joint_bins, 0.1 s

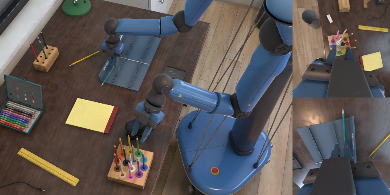R joints 10 18 74 4 -89 -71, 554 -287 73, 7 6 -100, 87 -49 3, 16. L joints -9 1 121 -24 -97 46, 506 236 245, 45 34 -83, 68 -73 8, 32. Torso joints 739. Base. Camera 564 850 1357, -8 -57 -82, -98 18 -2

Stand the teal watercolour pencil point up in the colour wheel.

132 129 125 126 128 129 44 128 128 129 128 128 128 86 128 128 128 128
